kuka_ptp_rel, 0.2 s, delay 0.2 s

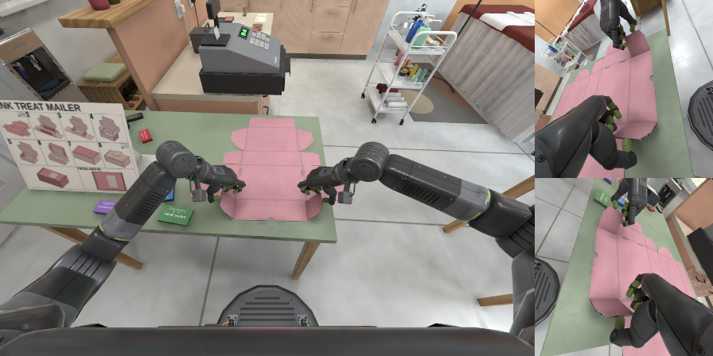R joints 54 52 -69 112 68 -60 -4, 405 -158 55, -6 -11 -99, 51 85 -13, 25, tips 18 20 105, 16 77 108, 6 44 74, -10 40 66, -21 39 59. L joints 29 31 -32 110 54 -85 -18, 409 130 57, -5 11 -99, -47 87 12, 25, tips 17 -20 105, 16 -77 107, 6 -44 74, -10 -40 66, -21 -39 60. Torso joints 318. Base. Head 0 52. Camera 73 -1 601, 60 0 -80, 0 -100 0

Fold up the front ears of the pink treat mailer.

R: PTP_REL {A1 -3.29, A2 0.51, A3 1.27, A4 1.56, A5 -2.32, A6 7.17, A7 0.70}
R: GRIP(23.8)
R: SET_thumb({thumb_x -0.7, thumb_y -1.2, thumb_z 1.1})
L: PTP_REL {A1 -3.99, A2 -0.93, A3 2.49, A4 1.70, A5 0.24, A6 5.82, A7 -1.81}
L: GRIP(25.5)
L: SET_thumb({thumb_x 0.2, thumb_y 2.2, thumb_z 0.4})
SET_torso({t1 1.0})
